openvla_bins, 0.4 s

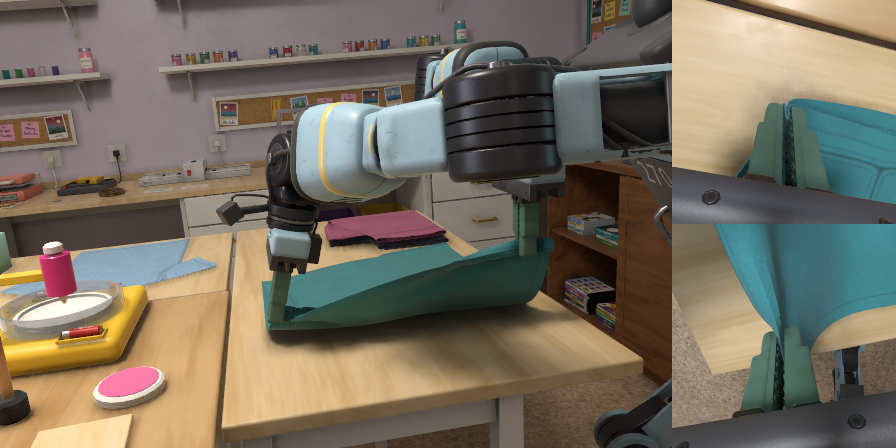R 254 29 746, 7 97 23, -15 -22 96, 4. L -83 120 771, -17 97 19, -16 -22 96, 5. Base. Camera 1099, -9 -97 -23

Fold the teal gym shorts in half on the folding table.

122 101 143 128 128 128 9 127 119 129 128 128 128 11 128 128 128
